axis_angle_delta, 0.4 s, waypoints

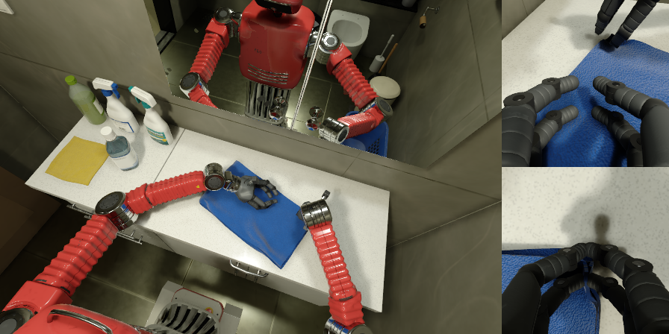R 627 -360 34, 35 -11 -93, -26 -97 2, 0, tips 18 -4 147, 18 6 148, -18 7 145, -18 -7 145. L 641 -205 42, 17 -86 -48, -98 -19 0, 13, tips 18 15 146, 18 -15 147, -18 -15 146, -18 15 147. Camera 257 -206 922, 48 11 -87, 32 -95 5

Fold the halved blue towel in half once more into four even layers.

right position: 0.0 -0.2 0.3; rotation: -0.97 0.23 0.00 8.6; thumb: 0.0 -0.4 0.0; index: 0.0 0.2 -0.1; middle: 0.0 0.1 0.2; ring: 0.0 0.0 0.1
left thumb: 0.0 0.0 0.0; index: 0.0 0.0 0.0; middle: 0.0 0.1 0.0; ring: 0.0 0.1 0.0
